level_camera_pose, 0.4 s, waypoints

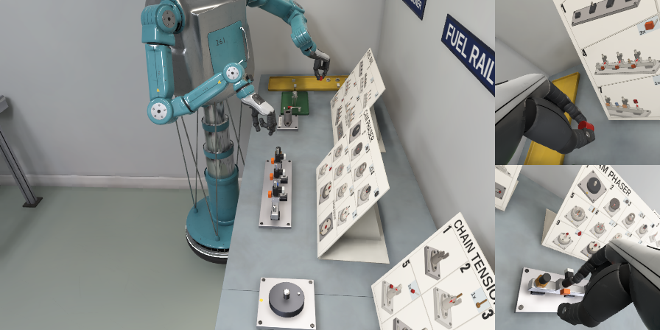R 20 681 1150, 0 100 0, 80 0 -60, 22, tips 15 21 124, 15 73 125, 6 43 74. L 293 698 1629, 0 100 0, -86 0 -51, 3, tips 17 -33 124, 17 -58 125, 6 -45 62. Base. Camera 1704, -3 58 81, 100 6 0
R505670537500600500580500440022t500500500i500500500m500500500 L573675657500600500414500449003t500500500i500500500m500500500 B500500500

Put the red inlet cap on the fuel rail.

L573674657500600500414500449000t502484495i501515494m500501501 B524422448
